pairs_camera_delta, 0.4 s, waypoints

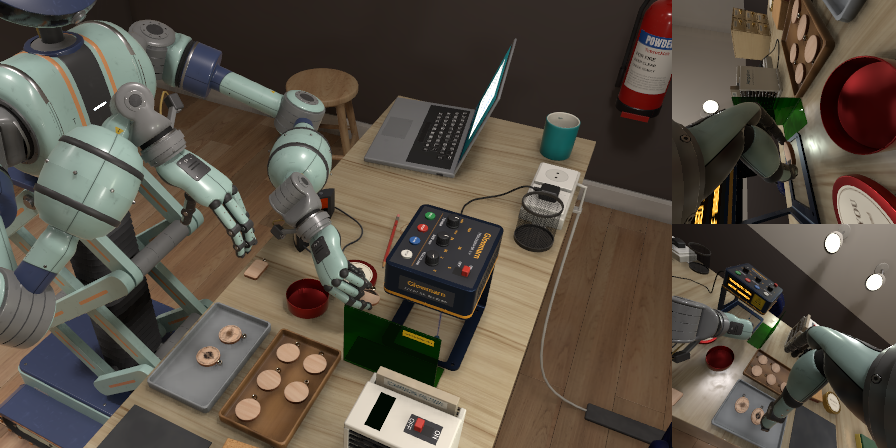R -181 8 958, -1 77 63, 89 29 -34, 96, tips 15 -12 123, 21 106 124, 4 106 125, -13 107 122. L 52 125 1115, 74 54 39, 3 -61 79, 22, tips 15 -20 125, 15 -71 125, 7 -44 69, -10 -41 61. Camera 862, 0 -77 -63

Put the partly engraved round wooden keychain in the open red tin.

R: position x=+0 y=+0 z=+0 rotation rx=-0.1 ry=+0.0 rz=-0.1 | L: position x=-64 y=-17 z=+15 rotation rx=-2.8 ry=-24.3 rz=+5.8 grip=-14 thumb thumb_x=+0 thumb_y=-6 thumb_z=-1 index index_x=+1 index_y=+5 index_z=-1 middle middle_x=+0 middle_y=+0 middle_z=+0 ring ring_x=+0 ring_y=+0 ring_z=+0
